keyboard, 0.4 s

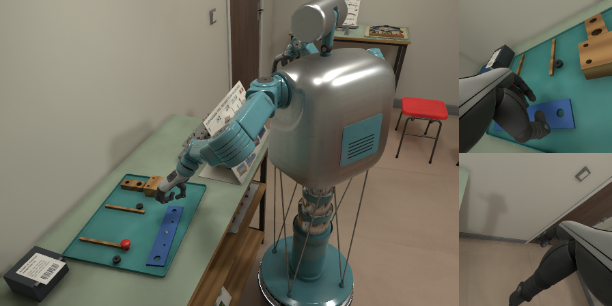R 234 656 1623, 0 100 0, -50 0 86, 96, tips 15 -12 123, 21 106 124, 4 106 125. L -228 827 909, 1 100 2, 93 -2 37, 12, tips 18 -27 106, 17 -66 108, 6 -43 74. Base. Camera 898, -2 57 82, 100 3 0

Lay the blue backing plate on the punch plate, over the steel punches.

L> a11 f33 s78 q13 x1
